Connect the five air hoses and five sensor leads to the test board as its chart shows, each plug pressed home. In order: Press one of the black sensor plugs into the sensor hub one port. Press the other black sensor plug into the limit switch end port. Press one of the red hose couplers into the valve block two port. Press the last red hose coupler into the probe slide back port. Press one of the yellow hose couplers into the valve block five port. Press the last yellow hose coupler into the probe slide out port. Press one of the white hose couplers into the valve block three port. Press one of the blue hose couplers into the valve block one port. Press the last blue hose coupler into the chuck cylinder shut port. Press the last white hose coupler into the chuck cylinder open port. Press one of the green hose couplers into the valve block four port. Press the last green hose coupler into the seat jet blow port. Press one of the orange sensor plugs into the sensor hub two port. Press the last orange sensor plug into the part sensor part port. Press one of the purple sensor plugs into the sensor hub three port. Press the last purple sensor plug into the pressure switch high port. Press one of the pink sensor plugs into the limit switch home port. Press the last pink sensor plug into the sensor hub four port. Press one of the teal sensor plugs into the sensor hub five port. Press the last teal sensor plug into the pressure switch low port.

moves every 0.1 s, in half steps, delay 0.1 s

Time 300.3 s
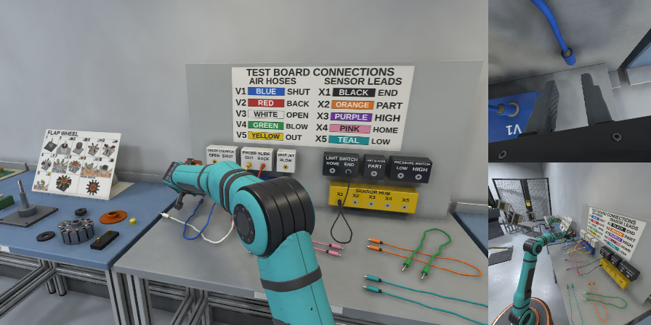C519 R452630524516564575402501520028

R502502502500500502504
hold
hold
R502496498502500500497
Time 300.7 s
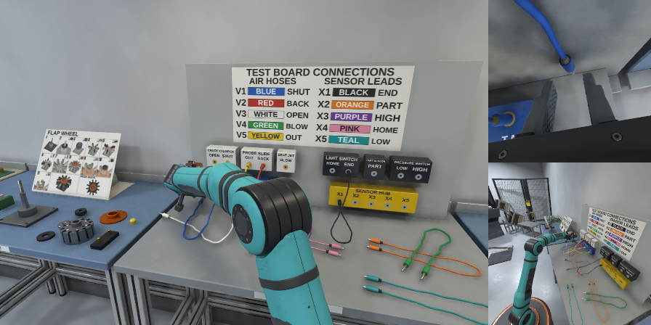C519 R452632525516564575402500520032

hold
hold
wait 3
R502500502500498500500
R505506507
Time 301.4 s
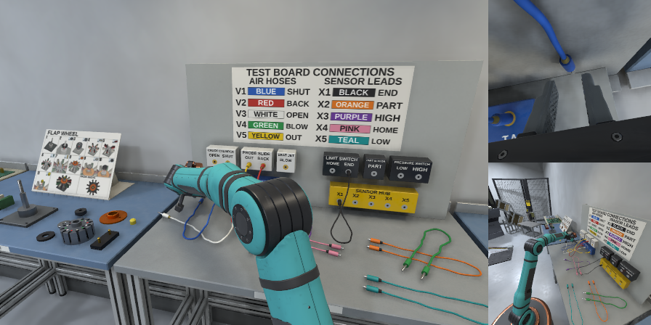C519 R452632525516564575402500520029

R506512511500496500500
R502518512500494500500
R501520510
R501522506
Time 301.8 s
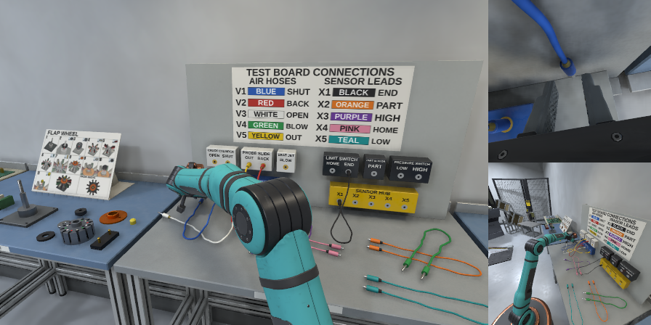C519 R452635527514564576402501517029

R501518504500498500500
R500512502
R500506500
hold
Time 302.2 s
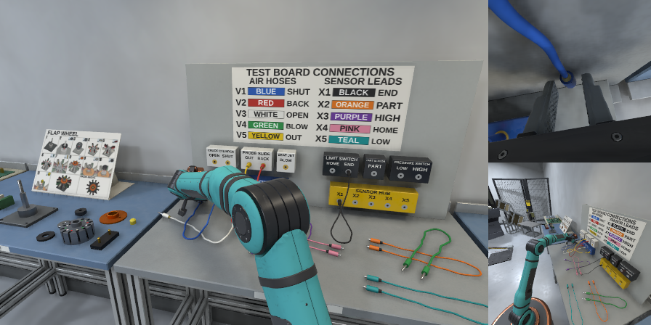C519 R452638528513564576401501516029

hold
R502496498500500500472
hold
hold
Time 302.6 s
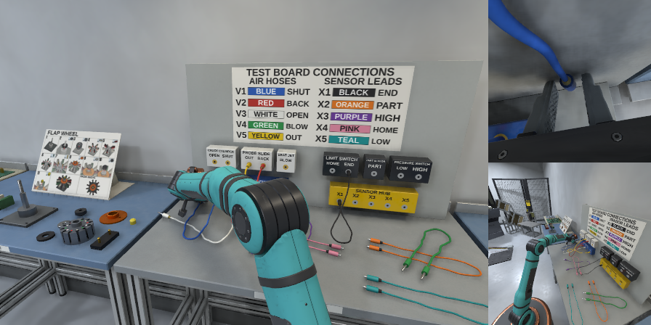C519 R452639528513564576401501516029

hold
hold
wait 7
R500492486500502502500
R499486474
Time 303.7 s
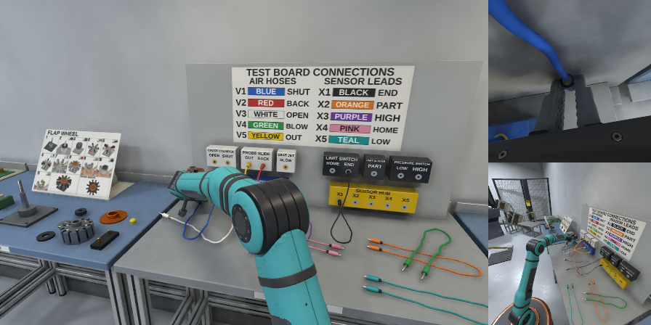C519 R452639528513564576401501516014

R501472458500504502500
R504462449500506502500
R511448444500508500500
R519438445
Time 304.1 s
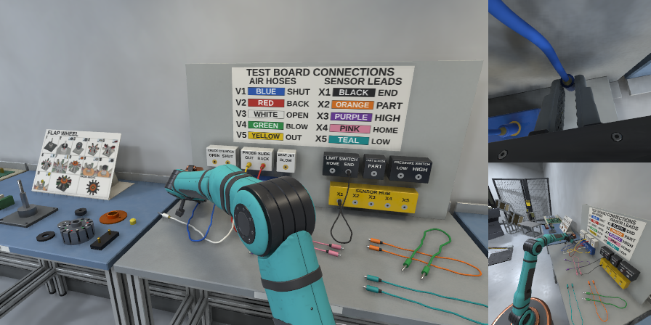C519 R452634521514564576402499519014

R525428454500506500500
R531420465500506500500
R533414476500506500500
R535414481
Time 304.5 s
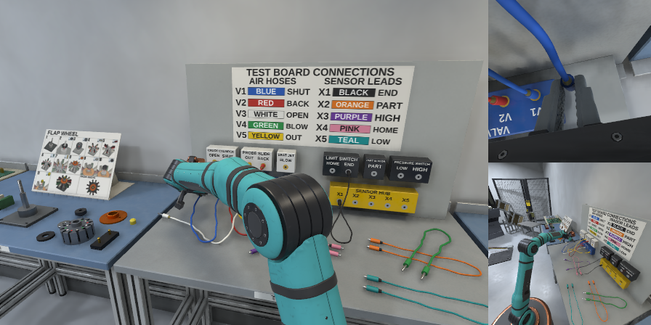C519 R457620513518564575403500523014

R535414483500504500500
R539418480500504500500
R545422479500504500500
R556428476
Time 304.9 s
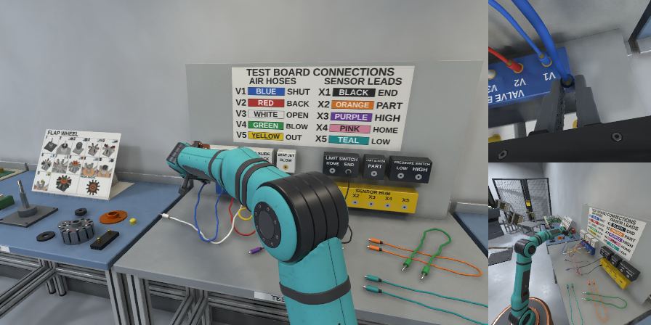C519 R462607511519564574403500525014

R566438476500502500500
R570448481
R558466496
R542480513
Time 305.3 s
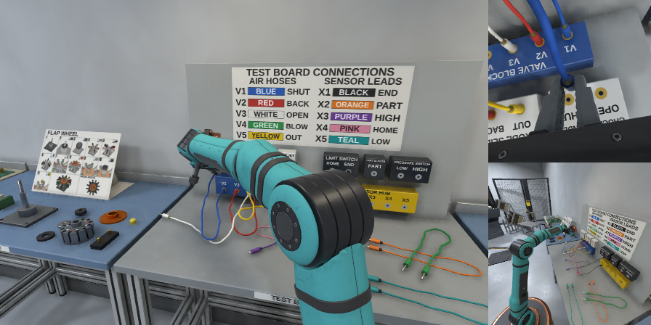C519 R475597507520564574403500526014

R523492522
R513496522
R508496517
R507496515
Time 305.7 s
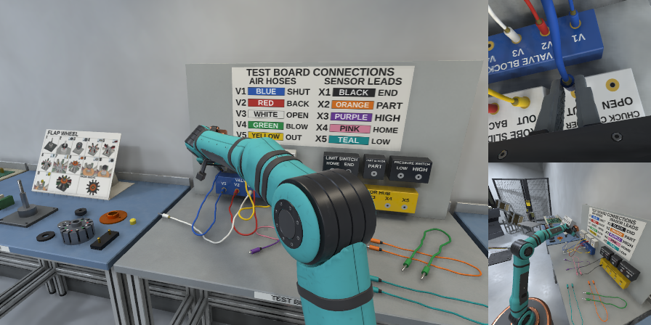C519 R478596511520564574403500526014

R505496515
R505496513
R504496509
R504496507
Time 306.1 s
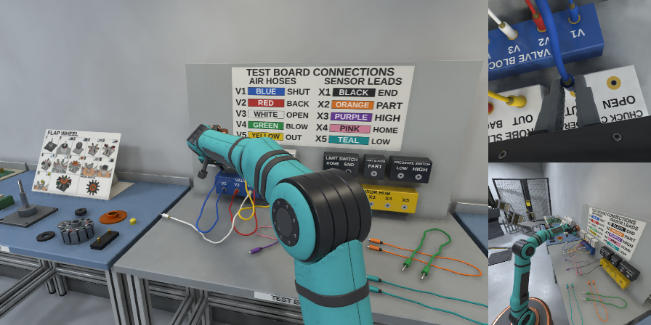C519 R479596514520564574403500526014

hold
hold
hold
hold
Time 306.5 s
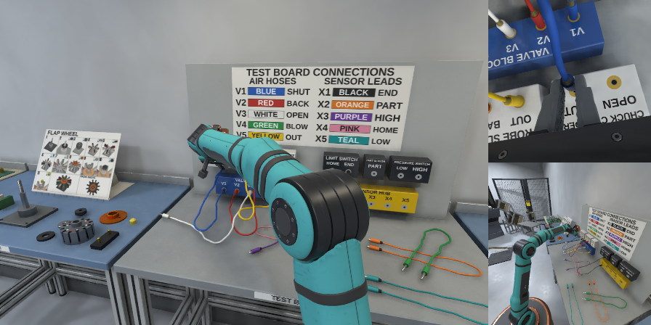C519 R479596515520564574403500526014

hold
hold
R502496500
R503494503
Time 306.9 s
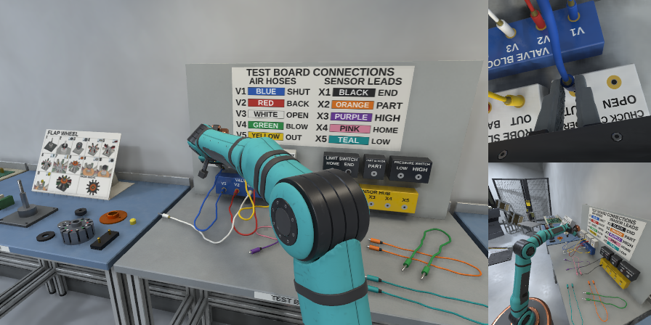C519 R479596515520564574403500526014

R503494505
hold
R503496503
hold
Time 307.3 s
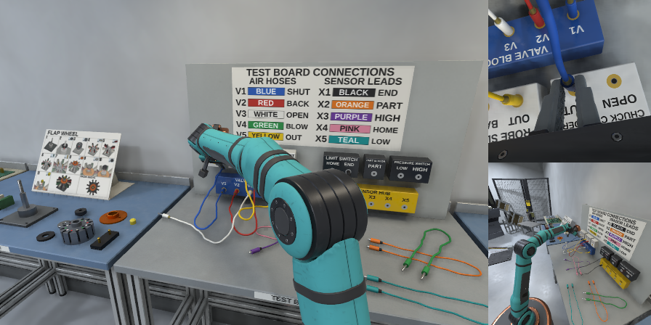C519 R479596516520564574403500526014

R503498505
R506498507
R506498511
R506498511
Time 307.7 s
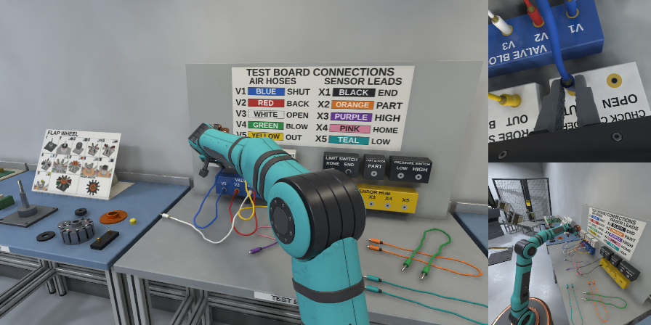C519 R479596517520564574403500526014

R506498511
R506496511
R506496511500500500500
R506496511
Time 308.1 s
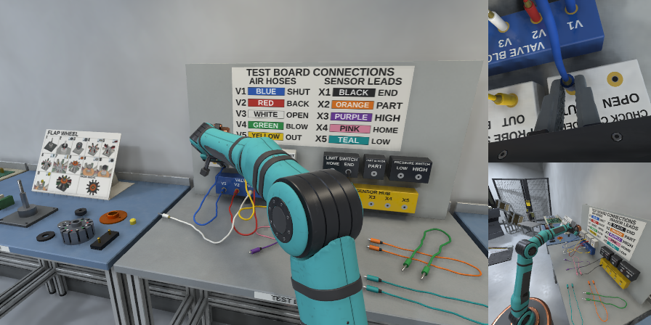C519 R480596519519564574403500525014

R506496511
R506496511
R506496511
R507496515
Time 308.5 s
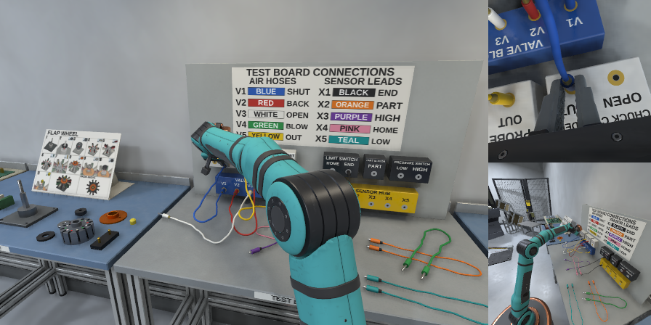C519 R480596521519565574403500525014

R505496515
R505496515
R504496511
R506496509
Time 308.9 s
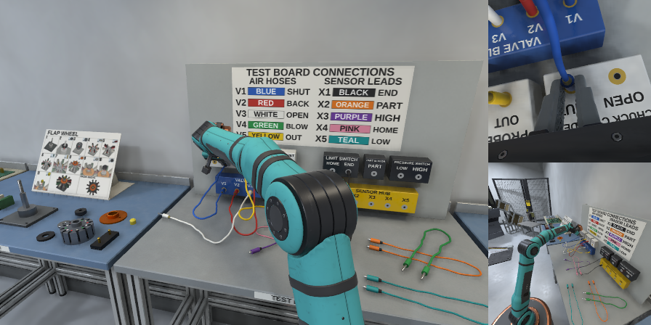C519 R481596523519565574403500525014

R506494507
R504494507
R506494509
R502496498500500500500
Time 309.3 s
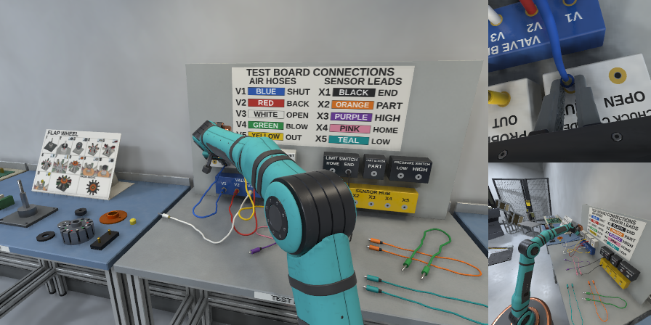C519 R481596524519565573403500525014

R502496498502500500500
hold
hold
hold
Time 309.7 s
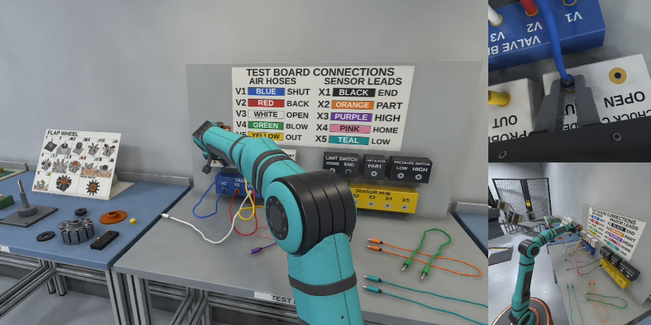C519 R481596524519565574403500525014

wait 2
R502496498502500500500
R501496496
R501496494
R500496492
hold
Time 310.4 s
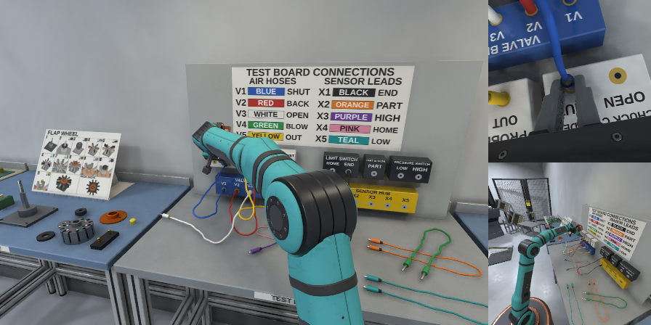C519 R481596524519564574403500525014

R502496489
R502496498
hold
R502496498
hold
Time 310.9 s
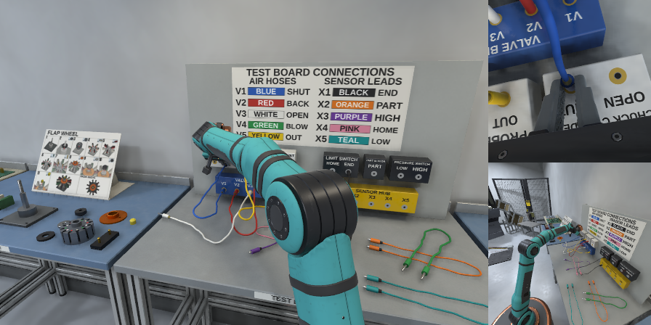C519 R481596524519564574403500525014

hold
hold
R502496498500500500515
R503496497500500500514
hold
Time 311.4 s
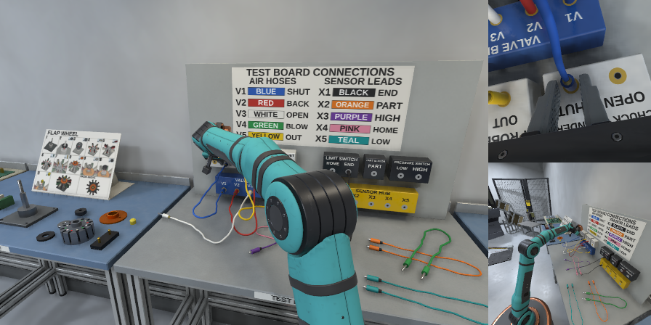C519 R481596524520564574403500525028

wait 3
R501494496
R498492490
R496486480
R493478469
